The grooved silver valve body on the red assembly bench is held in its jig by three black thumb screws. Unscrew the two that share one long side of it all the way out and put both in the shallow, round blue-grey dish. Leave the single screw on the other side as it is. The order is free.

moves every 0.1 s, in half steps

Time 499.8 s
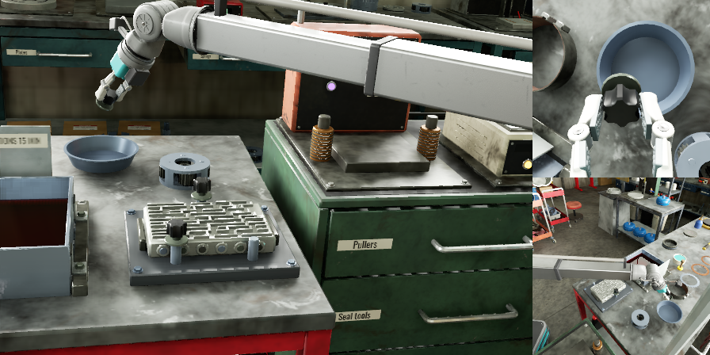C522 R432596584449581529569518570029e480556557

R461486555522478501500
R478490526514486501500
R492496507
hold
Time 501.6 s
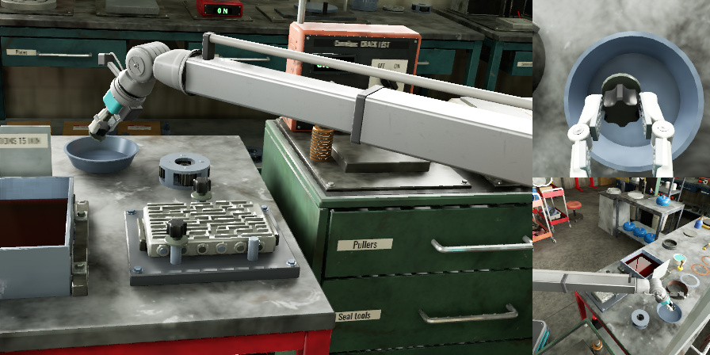C522 R428617590448579531563512576029e476577563

R500552500e498544501
R499550498e500544500
R499540498e503544498
R500526500e505532497
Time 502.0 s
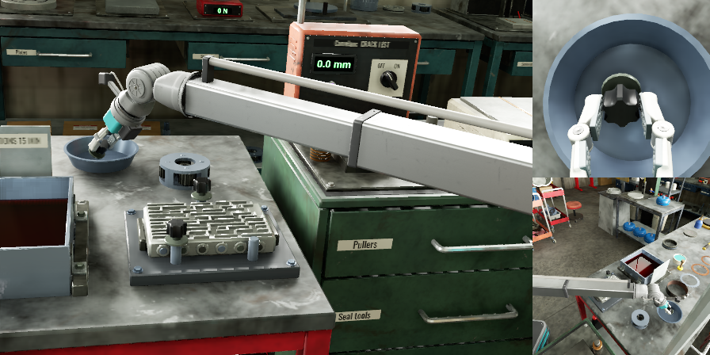C522 R428626590447578532563512577029e476587563

hold
hold
R500500500
hold
hold
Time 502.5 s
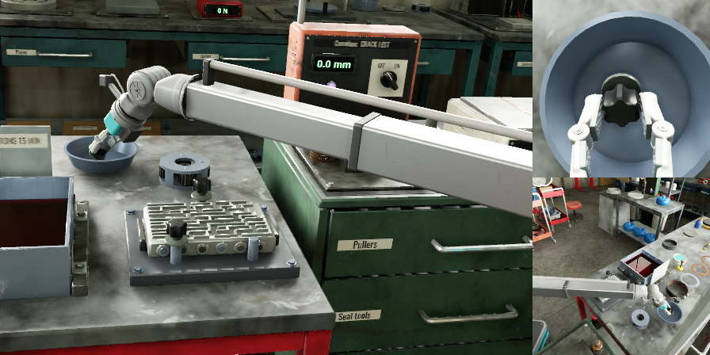C522 R428626590446578532563512577029e476588563

R500500500500500500514
R500500500500500500510
hold
hold
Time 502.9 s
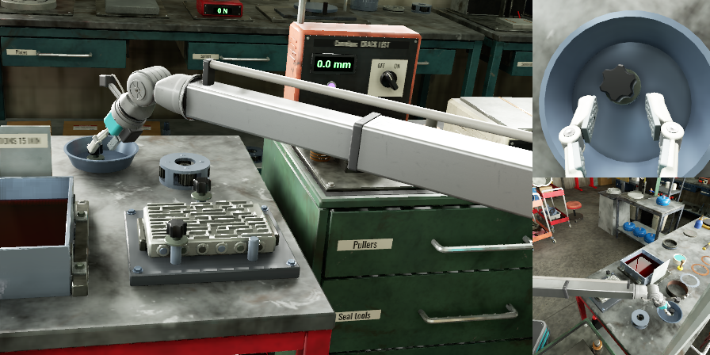C522 R428626590446578532563512577039e476588563

hold
hold
R500498500
R500488500e500490500
R500474500e500474500
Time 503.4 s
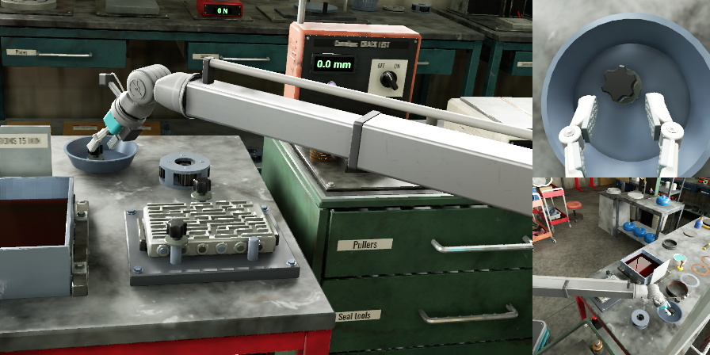C522 R428625590446578532563512577039e476587563

R500458500e502462499
R500448500e503456498
R500442500e505454497
R500444500e503456498
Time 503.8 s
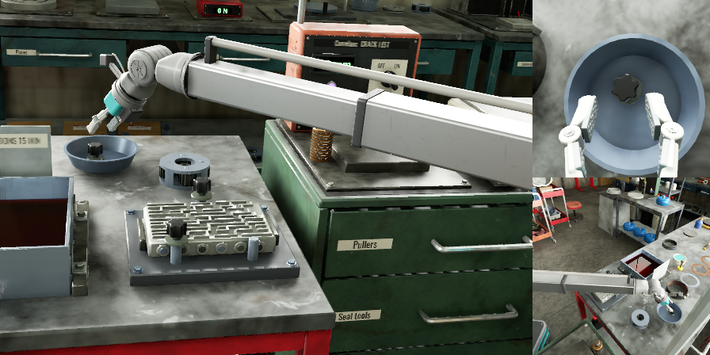C522 R428615590445577533563512577039e477578562

R500446500e502456499
R499448498e502456499
R499448498e502456499
R500446500e502456499
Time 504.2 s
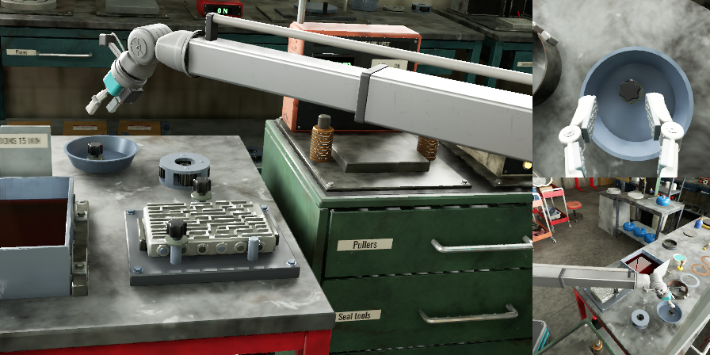C522 R428605590445577533563512577039e477568562

R500450500e501456502
R502458499e497456502
R500472500e497468502
hold
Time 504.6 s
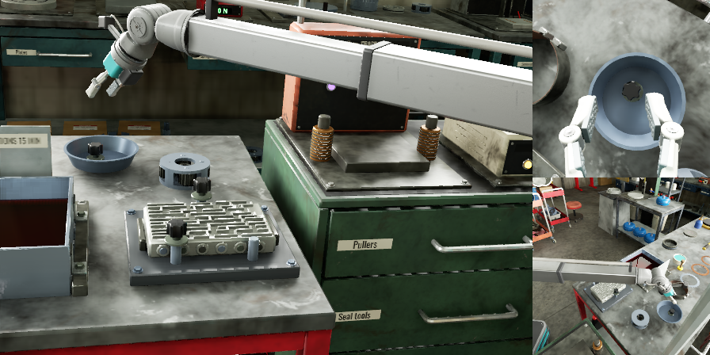C522 R428597590446578532563512577039e476559563

hold
hold
hold
R505502485478528510508
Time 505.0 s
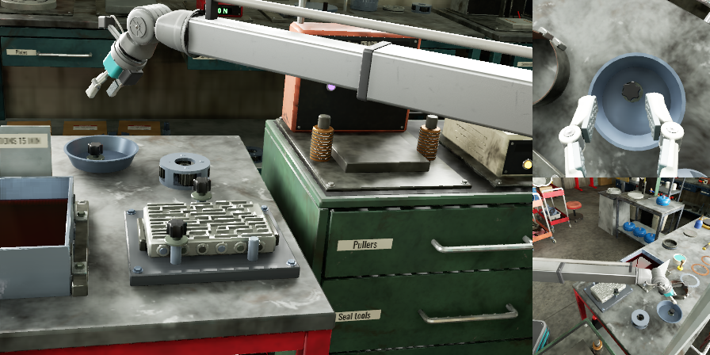C522 R428597590447578532565514575039e476559563

R510504473457558521500
R515506459449572523500
R522510446448572519500
R526512438447570517500
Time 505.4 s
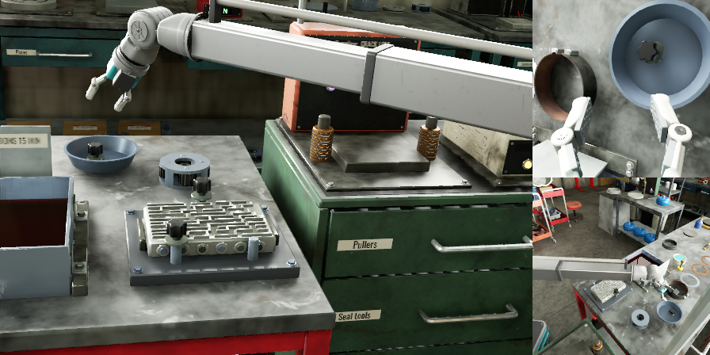C522 R432599579450582528587545522047e478559556

R528510437449572516500
R527512436450574513500
R524512435451574512500
R527510436453574511500
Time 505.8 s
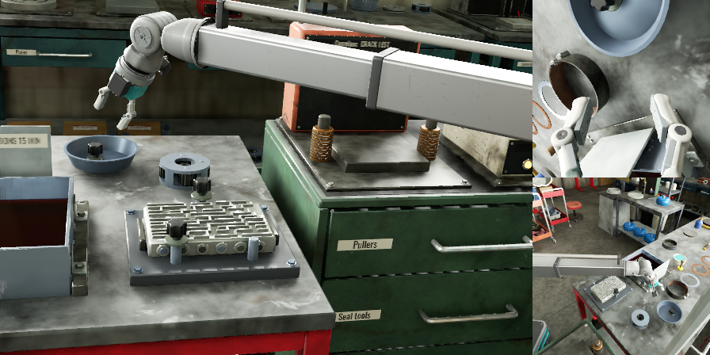C522 R438602566456587523575550457047e482559545

R528510437455576510500
R530510436455578510500
R529510434456580507500
R531510433457582506500
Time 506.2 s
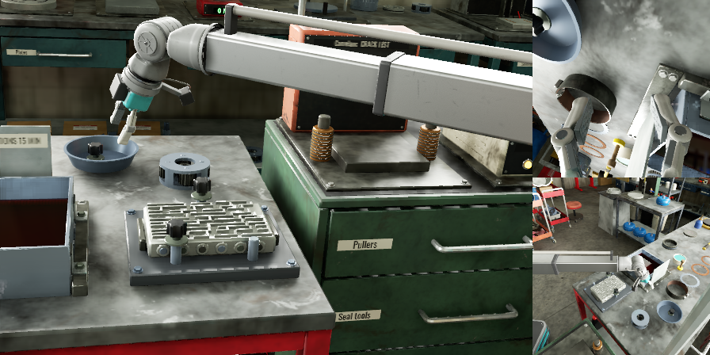C522 R444604552463591518532531410047e485559534

R529508434459582505500
R531508433461584504500
R531508433463586503500
R532506435466584501500
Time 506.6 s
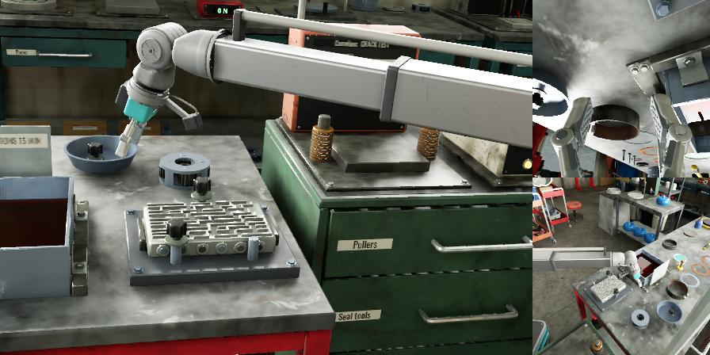C522 R451605537470594513470504405047e489559523

R532506435468586500500
R532506435469586499500
R533506437469586499500
R533506437471588498500
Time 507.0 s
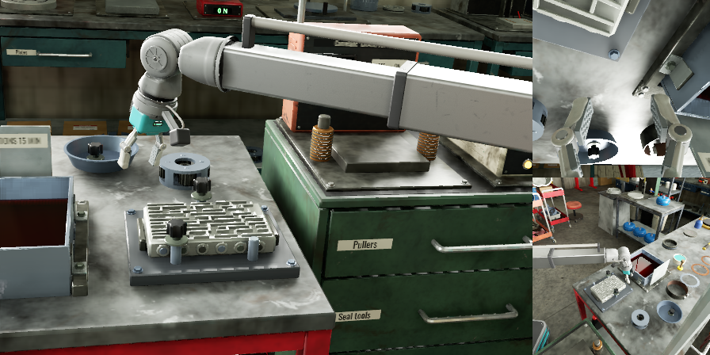C522 R458607523478597509419486443047e492559512

R533504434475588496500
R533504437478588494500
R534504439478588494500
R533504437480590493500
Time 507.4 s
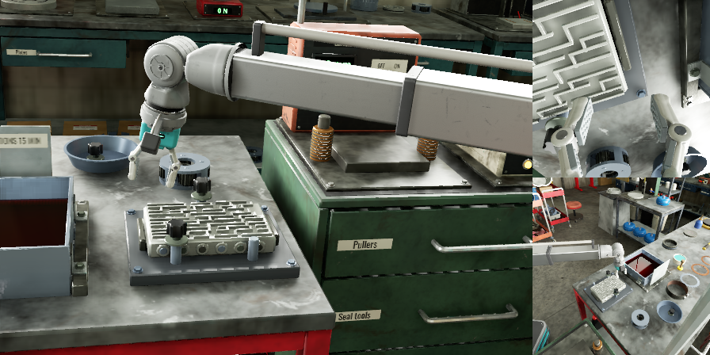C522 R466608509486599505401486507047e496559502

R533502437483590491500
R534502439486588492500
R535502438488590491500
R536500439489590490500
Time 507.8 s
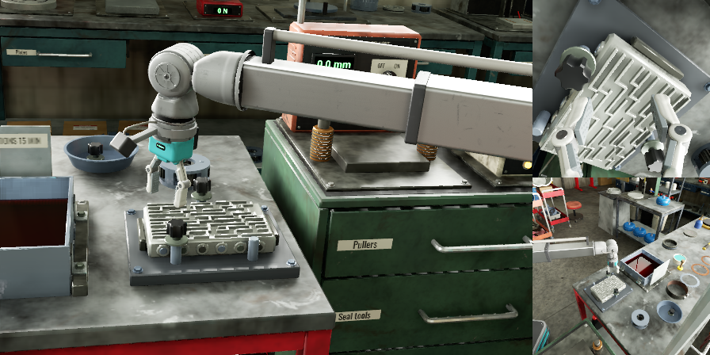C522 R473608496495600501427495568047e499559491

R528500449492592491500
R522500462496592493500
R514500476497576495500
R507500489498540497500
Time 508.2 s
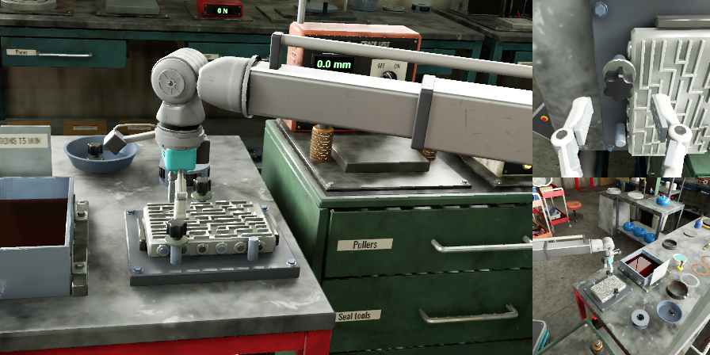C522 R477608489500600500477500597047e502559484

hold
hold
hold
R499508498e500510500
R499524498e500524500
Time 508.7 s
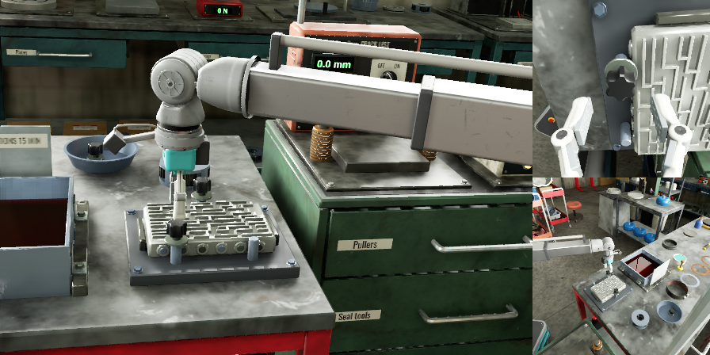C522 R477609488501600500479500598047e502560483

R500538500e502538499
R500540500e501540502
R500530500e500530500
R500514500
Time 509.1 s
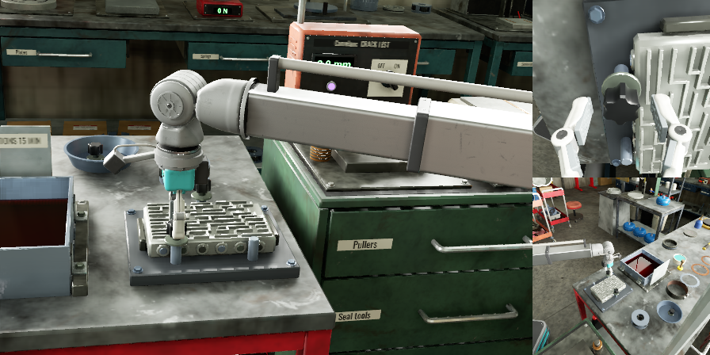C522 R477616488501600500479500598047e502567483

hold
hold
R500498500500500500475
hold
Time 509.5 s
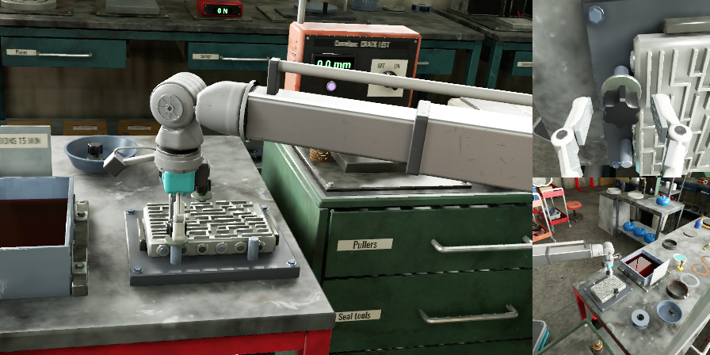C522 R477617488501600500478500598046e502568483

hold
hold
hold
hold
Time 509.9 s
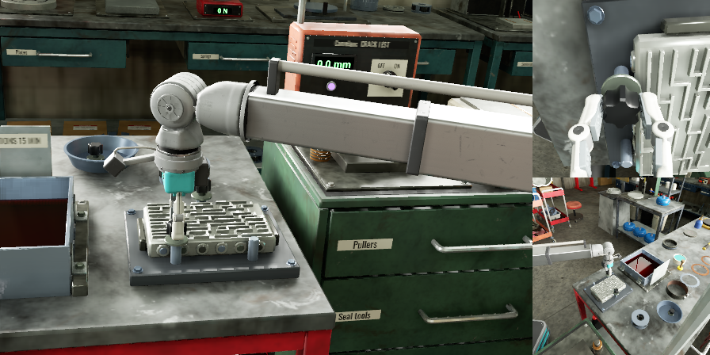C522 R477617488501600500478500598028e502568483

hold
hold
R500500500500490500490
R500500500500456500500
R500500500500420500500
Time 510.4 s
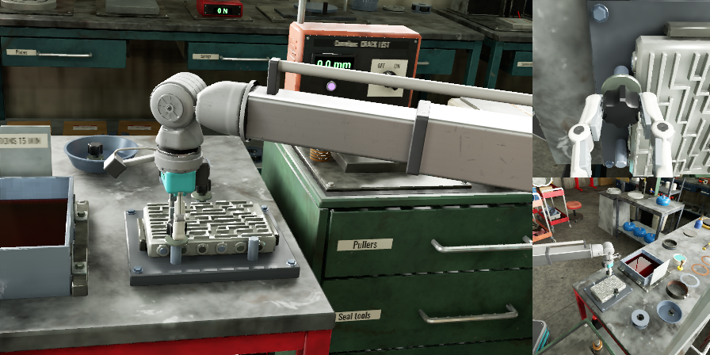C522 R477617488501600500466500594028e502568483

R500500500500404500500
R500500500500404500500
R500500500500404500506
R500500500500402500500
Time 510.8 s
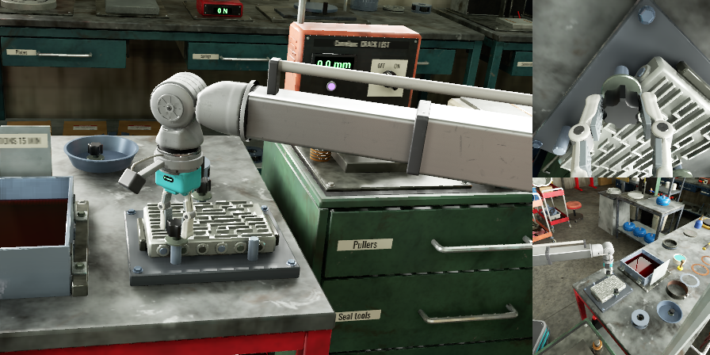C522 R477616488501600500413501548028e502568483

R500500500500404500500
R498500501500404500500
R498500501500402500500
R498500501500404500500
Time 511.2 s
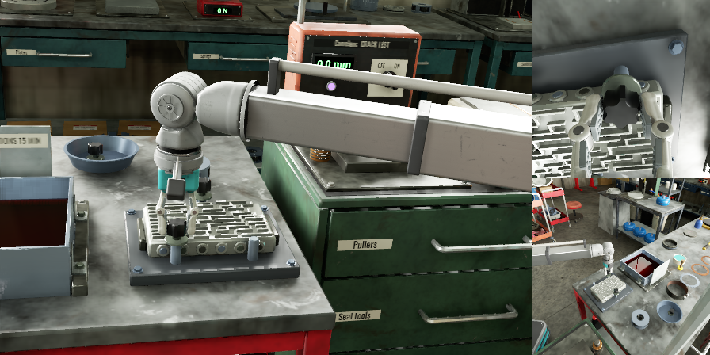C522 R478616488501600500402500478028e502568483

R498500501500404500500
R498500501500404500500
R498500501500404500500
R498502501500404500500
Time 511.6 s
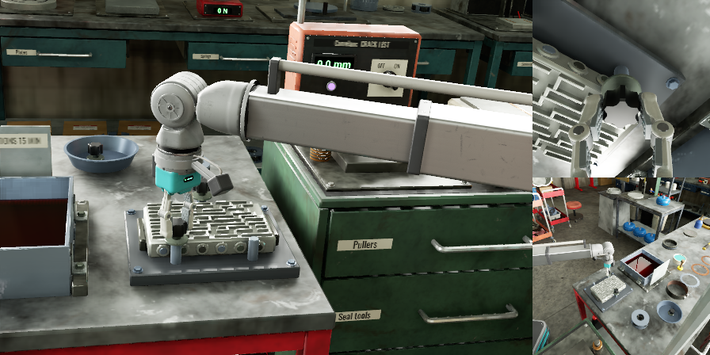C522 R478616488501600500441500419028e502568483

R498502501500402500500
R498502501500402500500
R498500501500404500500
R498500501500404500500
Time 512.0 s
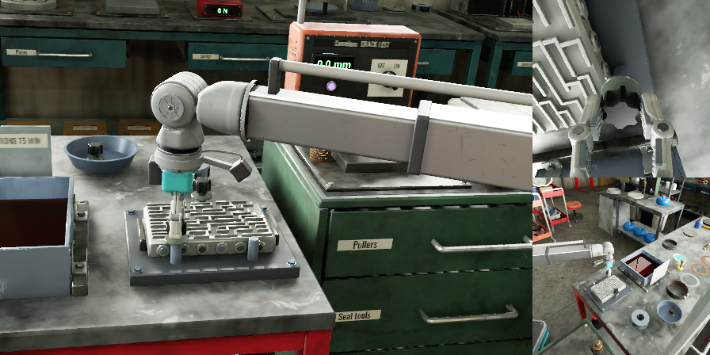C522 R478616488500600500509500400028e502568483

R497500499500402500500
R497500499500404500500
R497502499500404500500
R497502499500402500500
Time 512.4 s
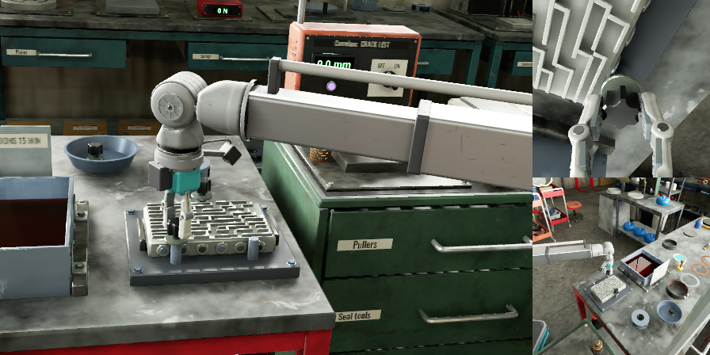C522 R478616489500600500572500431028e502568483

R497502499500404500500
R499500498500404500500
R499500498500404500500
R499500498500402500500
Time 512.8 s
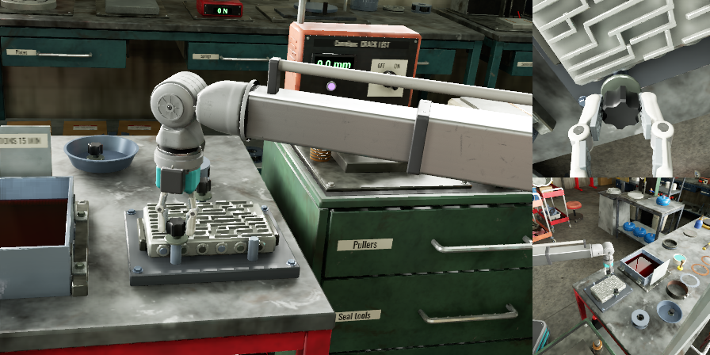C522 R477616489501600500600499496028e502568483

R499502498500402500500
R499502498500402500500
R500502500500404500500
R500500500500404500500
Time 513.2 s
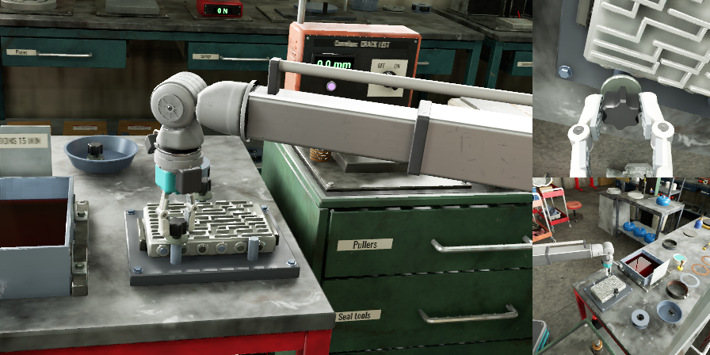C522 R477616488500600500577500563029e502568483

R500500500500408500514
R500500500500438500509
hold
hold
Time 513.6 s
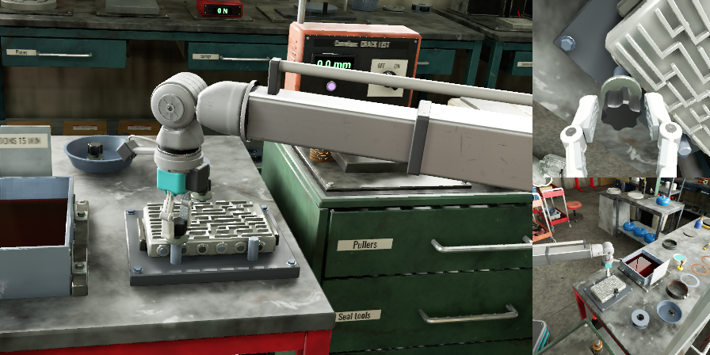C522 R477616488500600500542500591038e502568483

R500500500500504500500
R500500500500536500500
R500500500500574500500
R500500500500592500500
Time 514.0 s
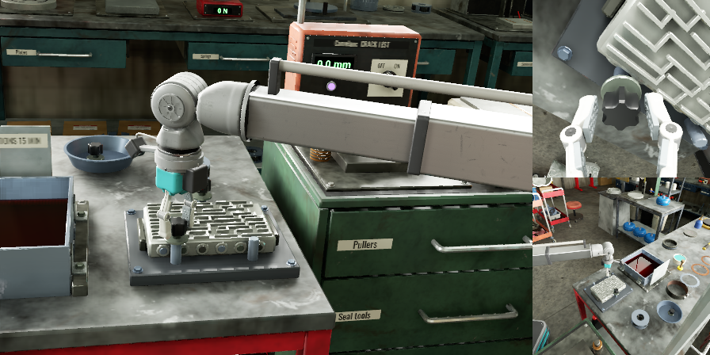C522 R477616489500600500565500576038e502568483

R499500498498596501500
R499500498498594501500
R500500500500594500500
R501500502499580498485
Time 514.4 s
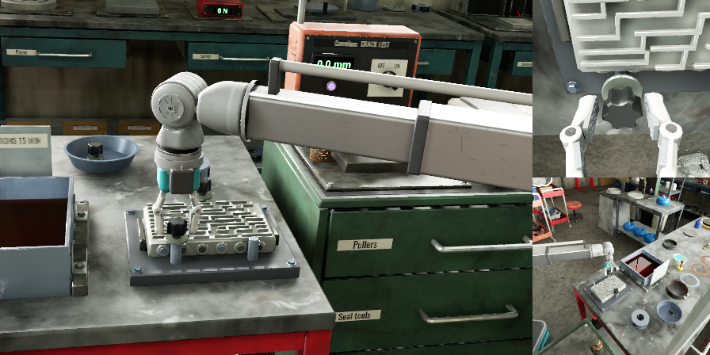C522 R477616488500600500599500516038e502568483

R500500500499544498500
R500500500500514500500
hold
hold
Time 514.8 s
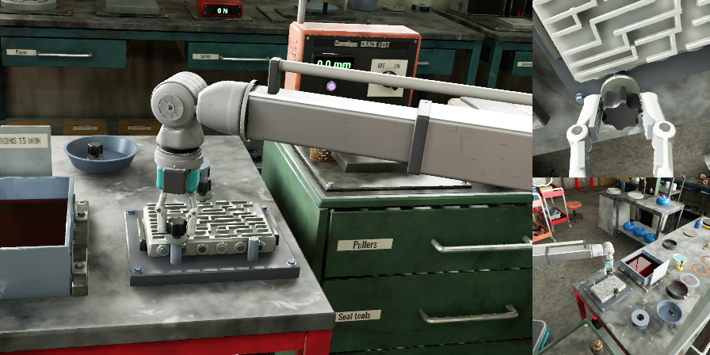C522 R477616489500600500600500495030e502568484

hold
R499500498500484500490
R499500498500448500500
R499500498500418500500
